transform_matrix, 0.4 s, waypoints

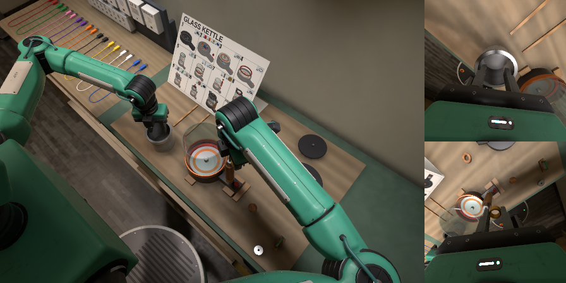R 490 -148 235, 0 0 -100, -50 -87 0, 25. L 464 189 107, 0 -1 -100, 59 -81 1, 40. Base. Camera 217 -350 916, 35 37 -86, 66 -75 -6
right matrix: 0.867 -0.499 0.001 0.490 -0.499 -0.867 -0.004 -0.148 0.003 0.003 -1.000 0.235; gripper: 0.025
left matrix: 0.807 0.590 0.001 0.464 0.590 -0.807 -0.007 0.189 -0.003 0.006 -1.000 0.107; gripper: 0.040
base: 0.000 0.000 0.000

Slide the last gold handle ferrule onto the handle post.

right matrix: 0.867 -0.499 0.004 0.498 -0.499 -0.867 -0.001 -0.119 0.004 -0.001 -1.000 0.232; gripper: 0.021
left matrix: 0.807 0.590 -0.001 0.463 0.590 -0.807 -0.006 0.190 -0.004 0.004 -1.000 0.106
